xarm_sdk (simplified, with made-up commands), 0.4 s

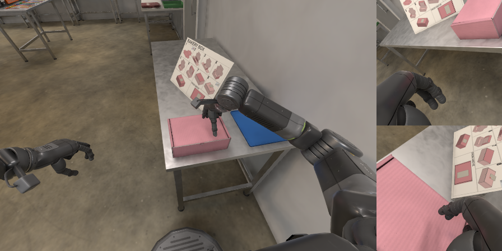R 481 -195 943, -12 -1 -99, 99 3 -12, 96, tips 15 -12 123, 24 105 124, 6 106 126, -11 40 70, -22 38 64. L 387 270 952, 7 -5 -100, -81 57 -8, 41, tips 15 -19 125, 24 -75 125, 6 -75 126, -10 -40 66, -21 -40 59. Base. Head -12 46. Camera 83 -16 1402, 66 -14 -74, -21 -98 1
right.set_servo_cartesian([481.0, -195.2, 943.3, -173.0, 0.1, 91.8])
right.set_gripper_position(850)
right.move_thumb(15.2, -11.7, 123.2)
right.move_index(23.7, 105.4, 124.4)
right.move_middle(6.4, 106.4, 125.9)
right.move_ring(-10.5, 40.3, 69.5)
right.move_little(-21.5, 37.8, 64.3)
left.set_servo_cartesian([387.0, 269.7, 951.9, -175.1, -0.2, -125.2])
left.set_gripper_position(364)
left.move_thumb(14.7, -19.1, 124.7)
left.move_index(23.8, -75.4, 125.4)
left.move_middle(5.9, -75.0, 125.6)
left.move_ring(-9.9, -40.3, 66.0)
left.move_little(-21.2, -39.6, 59.1)
base.move(0.0, 0.0, 0.0)
head.move(-12.0, 46.1)

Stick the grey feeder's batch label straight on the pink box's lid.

right.set_servo_cartesian([480.9, -178.0, 946.3, -182.9, -1.2, 89.9])
right.set_gripper_position(764)
right.move_thumb(15.2, -2.0, 124.1)
right.move_index(23.7, 94.4, 125.4)
right.move_middle(6.4, 95.5, 124.9)
right.move_ring(-9.5, 40.3, 66.3)
right.move_little(-21.5, 38.8, 60.3)
left.set_servo_cartesian([387.1, 269.7, 951.9, -175.1, -0.2, -125.2])
left.set_gripper_position(365)
left.move_thumb(14.8, -18.9, 124.7)
left.move_index(23.8, -75.5, 126.1)
left.move_little(-21.7, -39.5, 58.5)
base.move(-0.1, -0.2, 0.0)
